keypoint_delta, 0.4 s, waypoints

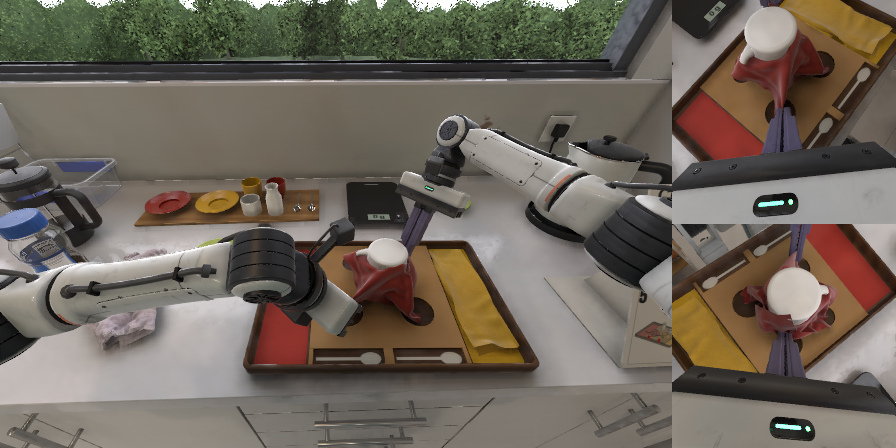R 146 410 401, -31 89 -32, -71 0 71, 2. L 19 419 275, 36 86 37, 72 0 -69, 2. Base. Head -3 39. Camera 464, 0 63 78, 100 0 0

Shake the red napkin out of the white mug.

R499504500500502506507502500 L509466518493505494500505489 B500500500
